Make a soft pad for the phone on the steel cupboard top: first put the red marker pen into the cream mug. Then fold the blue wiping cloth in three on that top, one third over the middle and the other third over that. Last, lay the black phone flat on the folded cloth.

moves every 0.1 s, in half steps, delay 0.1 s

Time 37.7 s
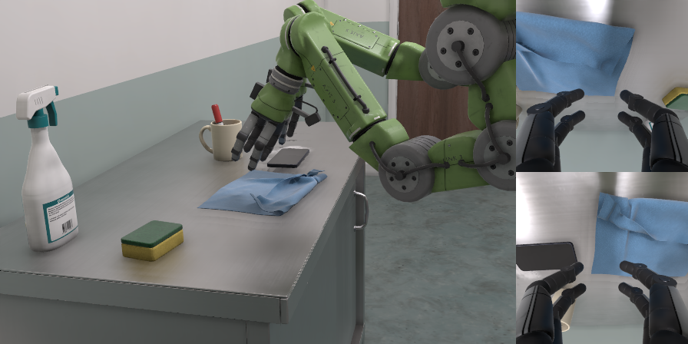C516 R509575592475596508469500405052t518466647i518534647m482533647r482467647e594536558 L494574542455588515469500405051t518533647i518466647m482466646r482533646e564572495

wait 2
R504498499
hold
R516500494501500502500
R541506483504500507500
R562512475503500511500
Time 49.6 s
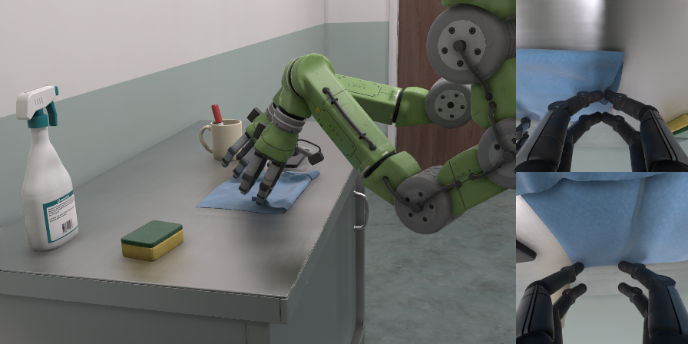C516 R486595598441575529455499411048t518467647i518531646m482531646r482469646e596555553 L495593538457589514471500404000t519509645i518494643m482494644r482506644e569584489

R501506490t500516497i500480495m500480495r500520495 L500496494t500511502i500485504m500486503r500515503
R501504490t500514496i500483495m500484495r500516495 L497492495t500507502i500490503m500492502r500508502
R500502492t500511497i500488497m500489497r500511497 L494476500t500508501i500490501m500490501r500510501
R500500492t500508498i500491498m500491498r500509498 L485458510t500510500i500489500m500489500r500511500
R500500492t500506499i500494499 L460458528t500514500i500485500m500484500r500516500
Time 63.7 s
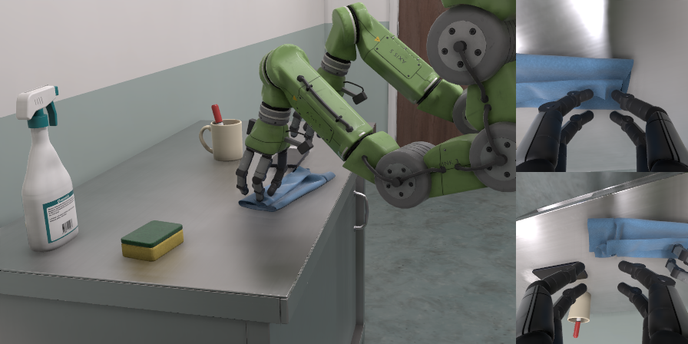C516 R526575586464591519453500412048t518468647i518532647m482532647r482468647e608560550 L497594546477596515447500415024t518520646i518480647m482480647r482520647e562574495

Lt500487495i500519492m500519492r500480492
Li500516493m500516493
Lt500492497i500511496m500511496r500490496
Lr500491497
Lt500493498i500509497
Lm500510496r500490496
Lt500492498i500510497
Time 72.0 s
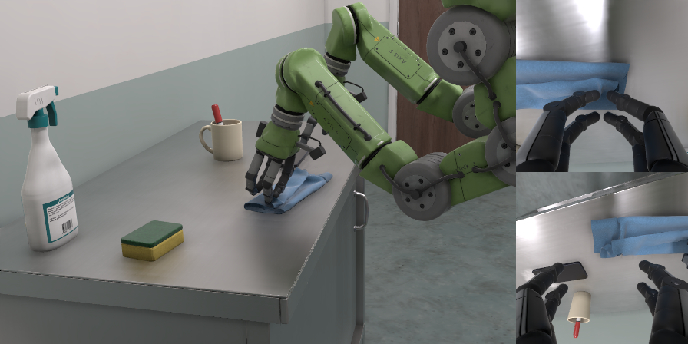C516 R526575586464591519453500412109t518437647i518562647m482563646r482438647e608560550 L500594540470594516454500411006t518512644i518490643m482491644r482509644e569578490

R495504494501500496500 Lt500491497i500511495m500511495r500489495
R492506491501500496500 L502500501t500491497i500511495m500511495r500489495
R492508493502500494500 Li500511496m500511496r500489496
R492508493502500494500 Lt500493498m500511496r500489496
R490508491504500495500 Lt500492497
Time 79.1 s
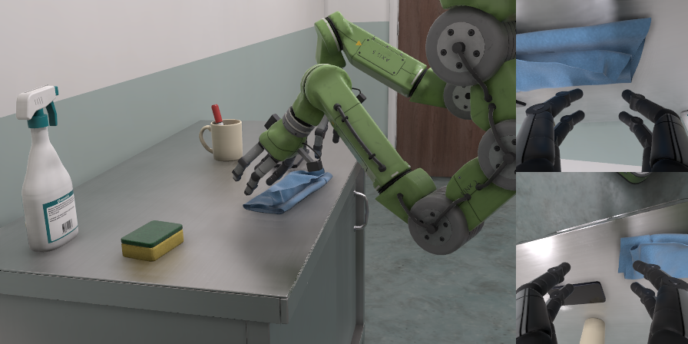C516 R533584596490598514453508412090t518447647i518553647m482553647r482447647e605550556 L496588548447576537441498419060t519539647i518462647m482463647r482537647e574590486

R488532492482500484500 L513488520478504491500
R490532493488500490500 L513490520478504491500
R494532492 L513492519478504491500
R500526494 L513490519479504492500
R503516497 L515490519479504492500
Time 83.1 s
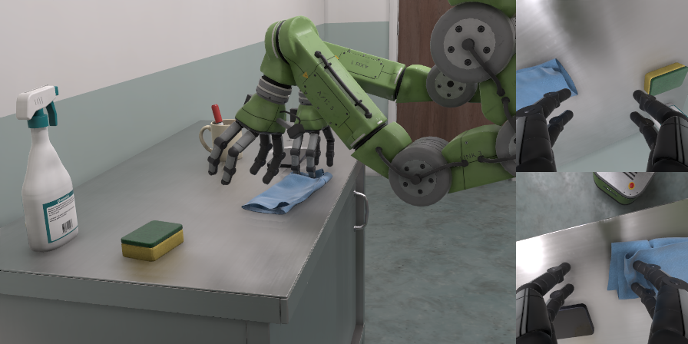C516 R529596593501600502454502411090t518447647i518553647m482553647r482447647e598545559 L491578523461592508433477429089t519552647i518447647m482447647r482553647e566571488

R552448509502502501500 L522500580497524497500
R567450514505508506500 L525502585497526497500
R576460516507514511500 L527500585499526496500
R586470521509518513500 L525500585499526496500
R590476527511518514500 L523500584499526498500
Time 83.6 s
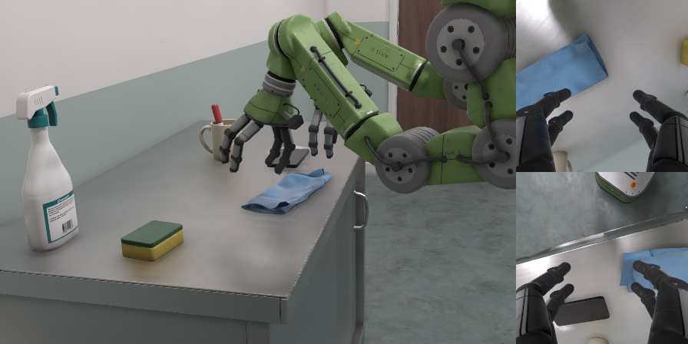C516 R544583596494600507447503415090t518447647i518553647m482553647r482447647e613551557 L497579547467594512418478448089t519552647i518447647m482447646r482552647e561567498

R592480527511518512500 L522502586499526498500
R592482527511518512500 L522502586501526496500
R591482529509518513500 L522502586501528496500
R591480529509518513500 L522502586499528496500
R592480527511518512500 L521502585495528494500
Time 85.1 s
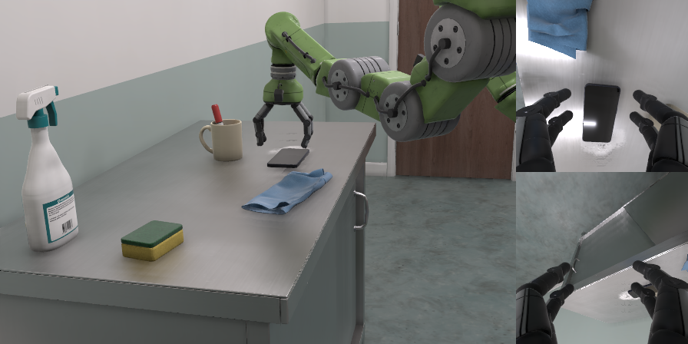C516 R592573612475591532422500437090t518447647i518553647m482553647r482447647e646568550 L513585615498600502403498522089t519552647i518447647m482447646r482552647e548541546

L511528547500506500500
L507528527
L502528507
L501516498
L499504498
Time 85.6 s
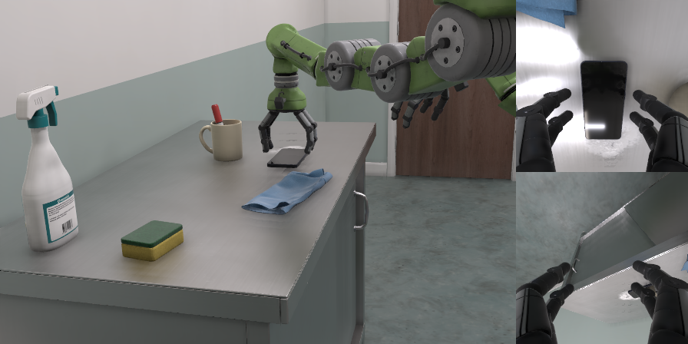C516 R592573612475591532422500437090t518447647i518553647m482553647r482447647e647566549 L516592625500600500404500529089t519553647i518447647m482447646r482552647e548536554

hold
hold
hold
hold
L502498494
L502498492
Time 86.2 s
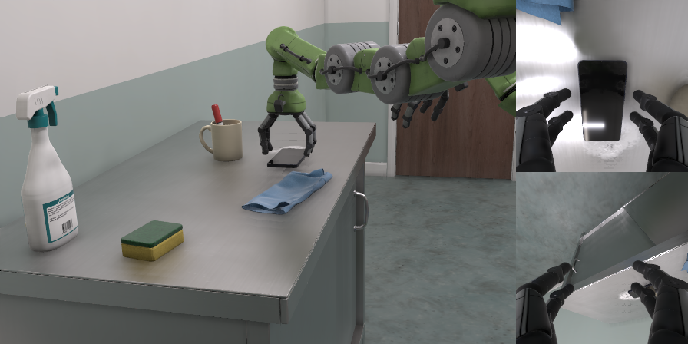C516 R592573612475591532422500437090t518447647i518553647m482553647r482447647e647566549 L515593625500600501404500529089t519553647i518447647m482447646r482552647e548536554

hold
hold
hold
hold
L499510496500498500500t500499500i500501500m500503501r500499500
L497522497500496500500t500495500i500507500m500509501r500493500
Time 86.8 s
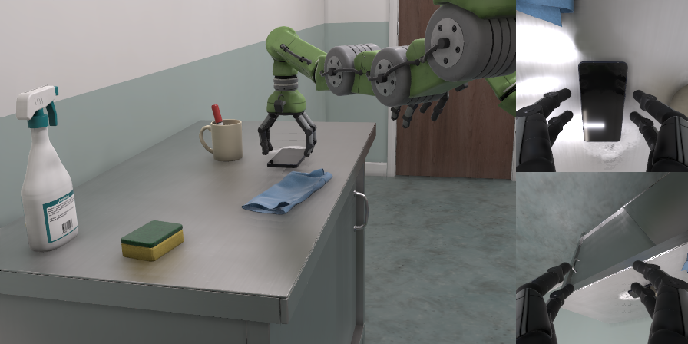C516 R592573612475591532422500437090t518447647i518553647m482553647r482447647e647566549 L515593625500600501404500529089t519552647i518447647m482447646r482552647e548537554

L499524498t500498500i500502500m500502500r500499500
L501518498t500498500i500503500m500503500r500497500
L501510496t500501500i500499500m500498500r500501500
Lm500498500
Lr500501500
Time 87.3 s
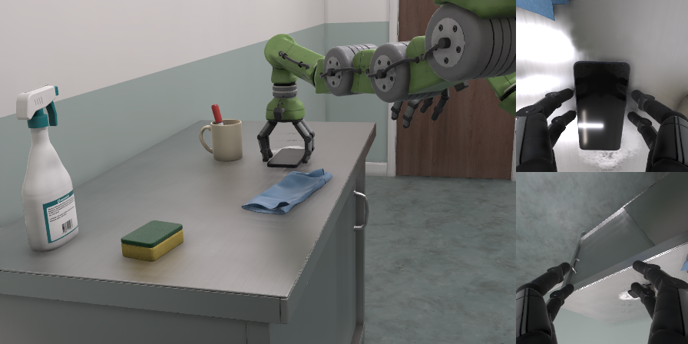C516 R592573612475591532422500437090t518447647i518553647m482553647r482447647e647566549 L515598625500600501404500527084t519550647i518450646m482451647r482549647e547538554

Lt500497500i500503500m500502500r500498500
L502506494500500500500t500494500i500505500m500505500r500496500
hold
L501506496i500506500m500505500r500495500
Li500506500m500505500r500495500
Lm500505500r500495500
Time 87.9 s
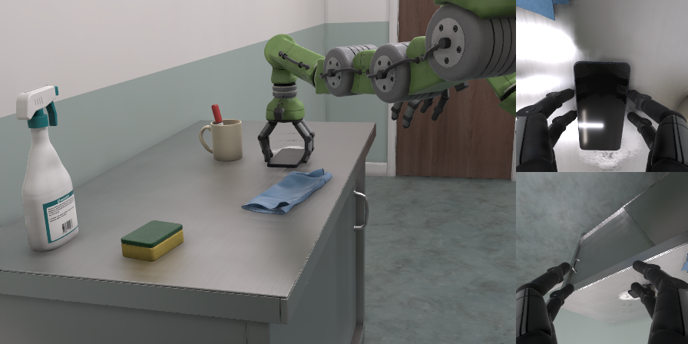C516 R592573612475591532422500437090t518447647i518553647m482553647r482447647e647566549 L515598625500600501404500527076t519545647i518452646m482454646r482548647e547538554

Lt500503500i500506501m500500501r500495500
Lm500499500r500495500
Li500501501r500499500
Lt500496500i500506500m500506500r500495500
L502504494t500491499i500512499m500512499r500489499
Lt500489499i500516499m500516499r500485499
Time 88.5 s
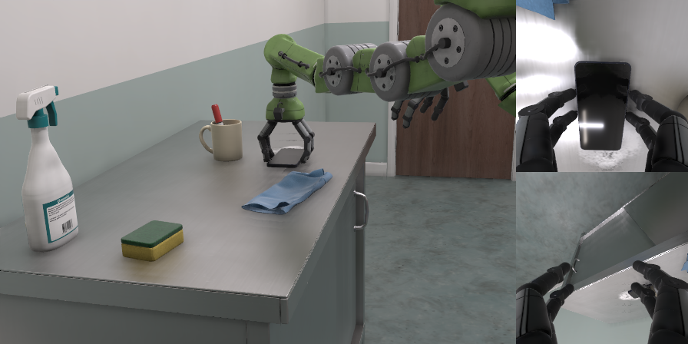C516 R592573612475591532422500437090t518447647i518553647m482553647r482447647e647566549 L515598625501600501404500527076t519547647i518455646m482455647r482545646e547537554

L501502496r500485499
L501500496
L501496496
L501488496
L501482496
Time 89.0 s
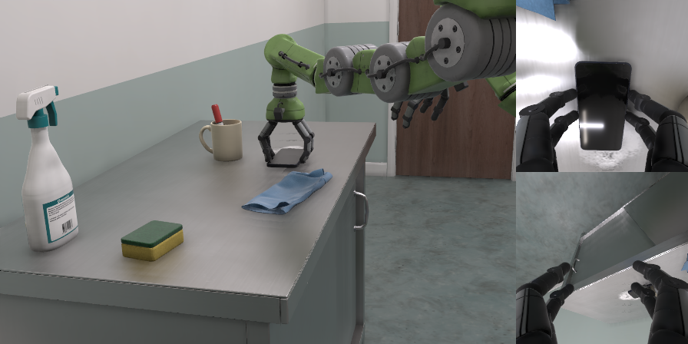C516 R592573612475591532422500437090t518447647i518553647m482553647r482447647e647566549 L515598625501600501404500527071t519544646i518457646m482457646r482544646e547538554

L501476496
R503498497 L504476495
L504482495
hold
hold
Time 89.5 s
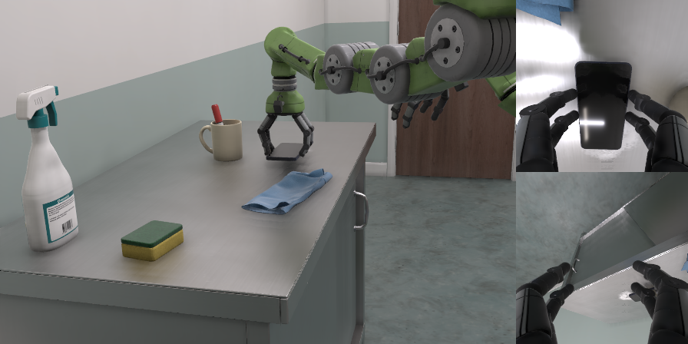C516 R592573612475591532422500437090t518447647i518553647m482553647r482447647e647566549 L515593625500600501404500527071t519544646i518457646m482457647r482544646e547536554

L501496496
R501490498 L501488496
R501474498e497476503 L501472496e499458502
R503458497e499460502 L504456495e499440502
R503448497e499450502 L504444495e499440502
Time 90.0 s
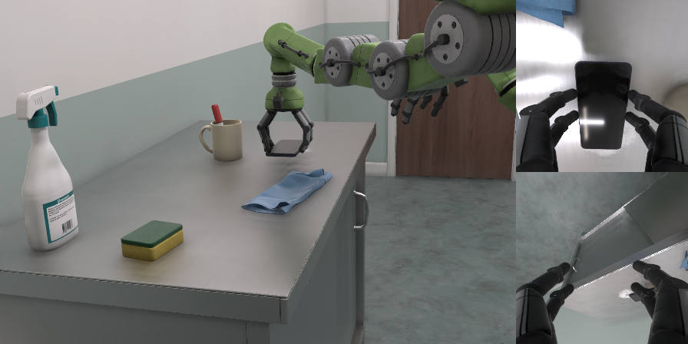C516 R592569612475591532422500437090t518447647i518553647m482553647r482447647e647563549 L515589625500600501404500527071t519544646i518457646m482457647r482544646e547533554

R503444497e496448505 L504444493e499446502
R501446498e496450505 L501444496e499446504
R501452498e497454503 L501450496e499452504
R501456498e497458503 L501456496e499456502
R501462498e499462502 L503460497e499458502
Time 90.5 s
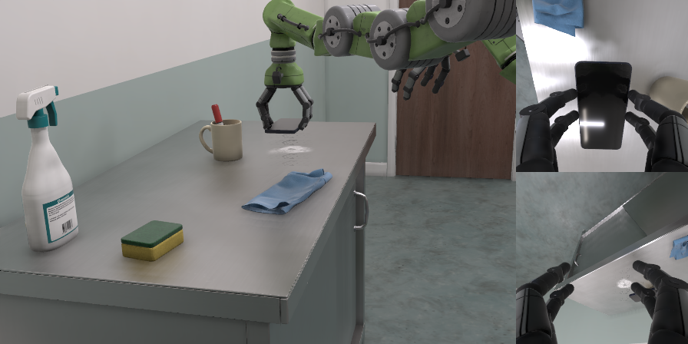C516 R592555612475591532422500437090t518447647i518553647m482553647r482447647e647550549 L515576625500600501404500527071t519544646i518457646m482457647r482544646e547518554

R503474497e500474500 L504472495e500466500
R503488497e500486500 Le500482500
Re498496501
hold
hold
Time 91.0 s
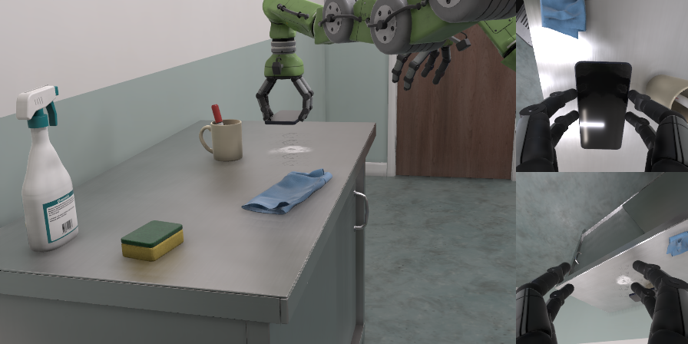C516 R592551612475591532422500437090t518447647i518553647m482553647r482447647e648544549 L515571625500600501404500527071t519544646i518457646m482457647r482544646e547512554

hold
L500498473
L499500446
L500510423500504500500
L500514410500508500500
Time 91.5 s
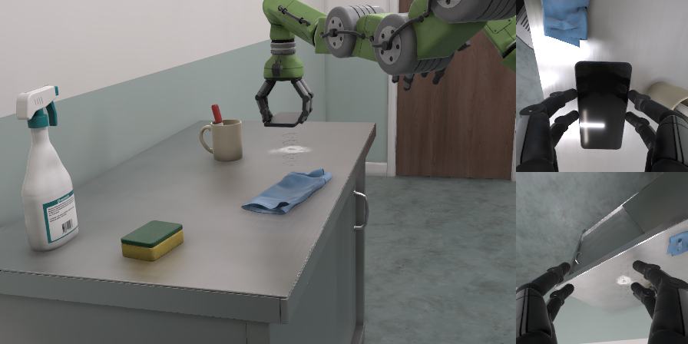C516 R592551612475591531422500437090t518447647i518553647m482553647r482447647e648544549 L514572618500600502404500528071t519544646i518457646m482457647r482544646e548519550

L497518403498508499500
L497518403498508499500
L499520406496510499500
L497520405496510499500
L496520407498510499500
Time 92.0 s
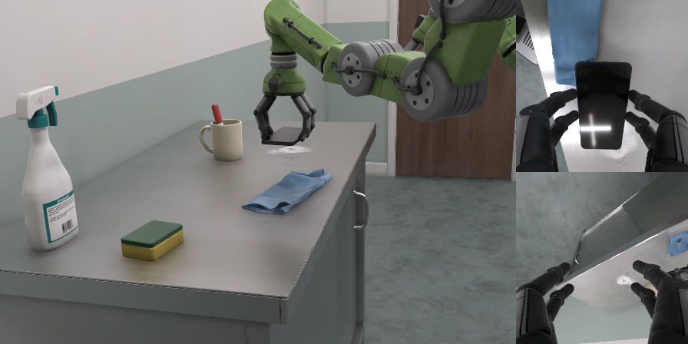C516 R592551612475591531422500437090t518447647i518553647m482553647r482447647e648544549 L513577593500600502407499536071t519544646i518457646m482457647r482544646e552534530

L498520408498510499500
L497518405496510499500
L497520405496510499500
L499524412499508498500
L499528418498508499500
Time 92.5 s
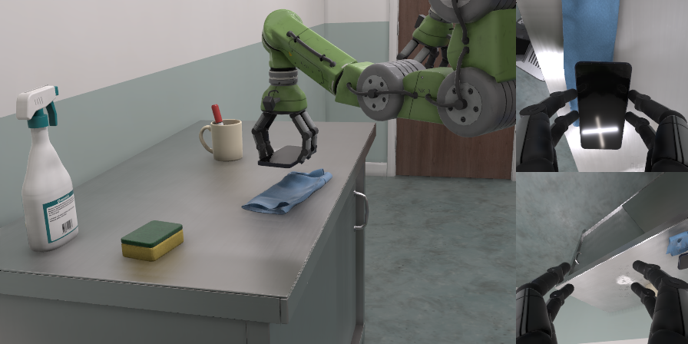C516 R592551612475591531422500437090t518447647i518553647m482553647r482447647e647544549 L512583568500600502410499544071t519544646i518457646m482457647r482544646e558541510

L499530427
L498534437498502499500
L499536460
L501536482
L502528494498500499500
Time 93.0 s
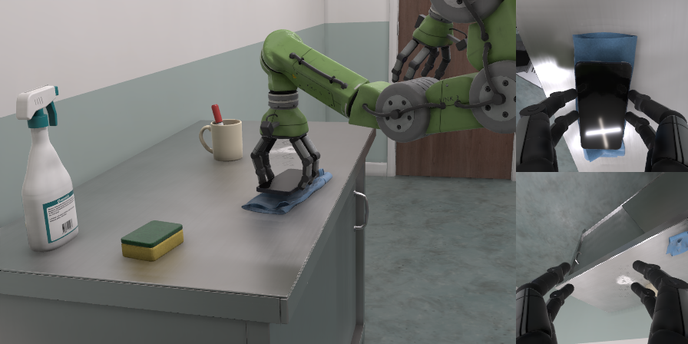C516 R592551612475591532422500437090t518447647i518553647m482553647r482447647e647544549 L512592553500600501412500547071t519544646i518457646m482457647r482544646e563548498

L502518499
Lt500489499i500516498m500516498r500483498
L502500499
hold
hold
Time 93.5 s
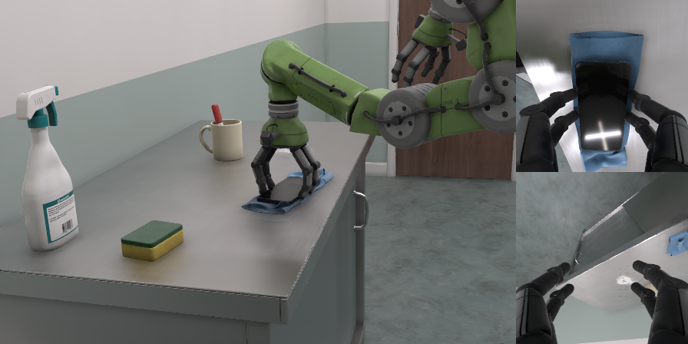C516 R592551612475591532422500437090t518447647i518553647m482553647r482447647e647544549 L512596552501600501412500547071t519544646i518457646m482457647r482544646e564550498

hold
hold
L502498501
hold
L502498501
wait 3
L502500499t500491500i500514499m500514499r500486499
Lt500498500i500505500m500504500r500495500
Lt500506500i500494500m500494500r500505500
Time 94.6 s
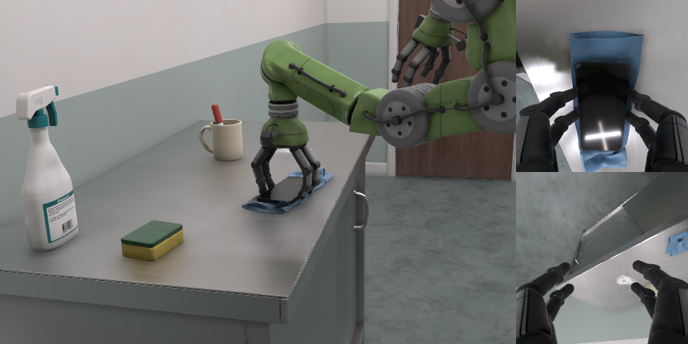C516 R592551612475591532422500437090t518447647i518553647m482553647r482447647e647544549 L512596553500600501412500547071t519544647i518457646m482457647r482544646e563550498

Lt500509500i500490500m500490500r500509500
Lt499509500i500490500m500490500r500510500
Lt499507500i500494500m500494500r500509500
L501500498t500502500i500498500m500498500r500506500
hold
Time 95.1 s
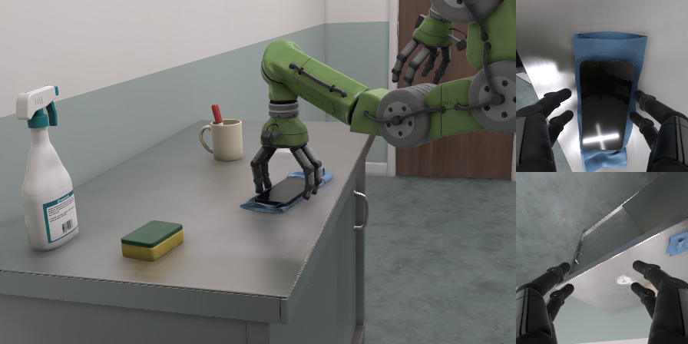C516 R592551612475591532422500437090t518447647i518553647m482553647r482447647e647544549 L512596553500600501412500547091t518554647i518447647m482447647r482553647e563550498

Lt500499500r500499500
Lt500499500r500498500
Lr500497500
hold
L502492499
L502482499
L499462498505500504500
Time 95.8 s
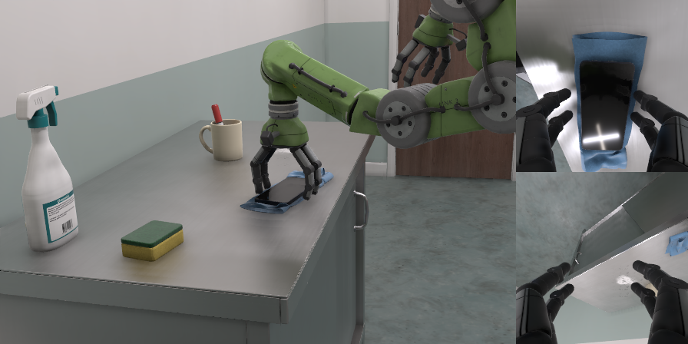C516 R592551612475591532422500437090t518447647i518553647m482553647r482447647e647544549 L512596553500600501412500547090t518553647i518447647m482447647r482553646e563550498

L492442493514500508500
L485430487522500511500
L480430484522500511500
L472434481517500511500
L462438480517500511500
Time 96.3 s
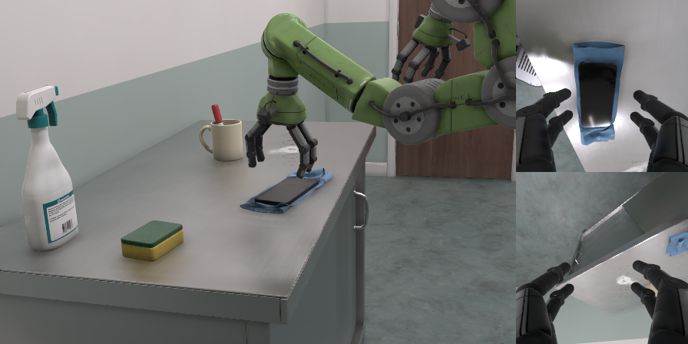C516 R592551612475591532422500437090t518447647i518553647m482553647r482447647e647544549 L508581551493599515412487546090t518553647i518447647m482447647r482553646e565548494

L456442479518500510500
L457440477518500510500
L468454480514500508500
L486478490
hold
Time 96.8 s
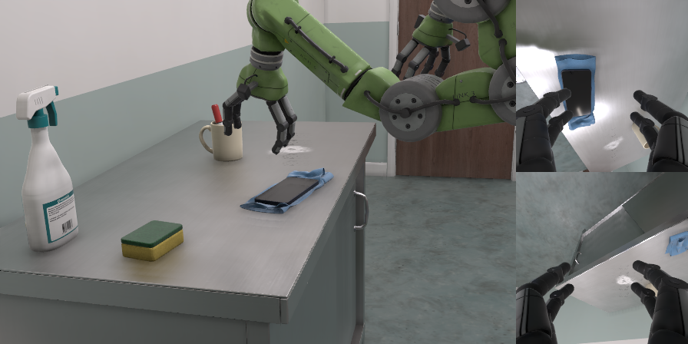C516 R592551612475591532422500437090t518447647i518553647m482553647r482447647e647544549 L497565546484594530414471543090t518553647i518447647m482447647r482553646e563546491

hold
hold
hold
hold
hold
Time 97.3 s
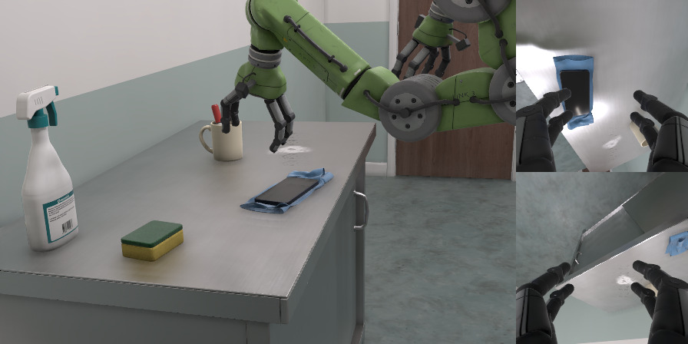C516 R592551612475591532422500437090t518447647i518553647m482553647r482447647e647544549 L497565546484594530414471543090t518553647i518447647m482447647r482553646e563546491

hold
hold
L502498499
hold
hold
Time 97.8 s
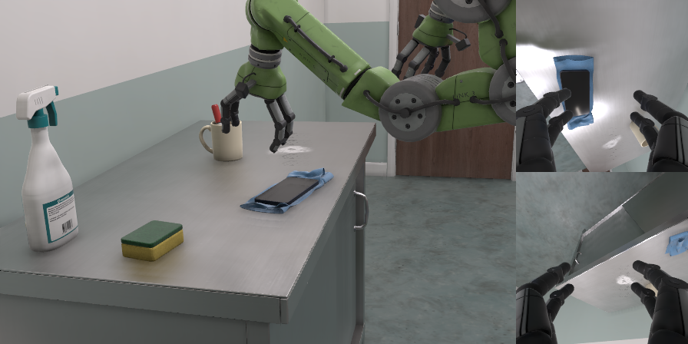C516 R592551612475591532422500437090t518447647i518553647m482553647r482447647e647544549 L497565546484594530414471543090t518553647i518447647m482447647r482553646e563546491

done
